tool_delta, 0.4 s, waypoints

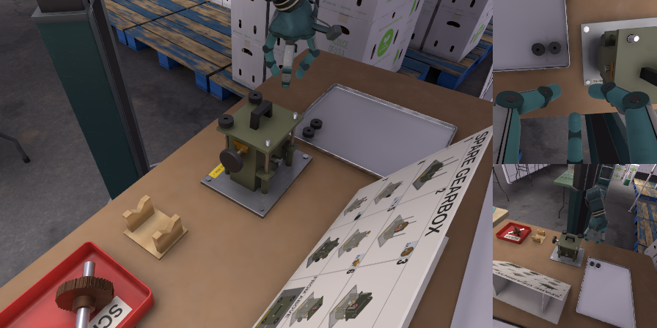R 94 386 671, 0 100 -1, -94 -1 -34, 42, tips 0 -29 152, 25 15 153, -26 15 153. Base. Camera 571, 1 70 71, 100 -1 0

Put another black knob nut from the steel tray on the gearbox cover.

R496398615501500470499t500501500i500500500m500501500 B500500500
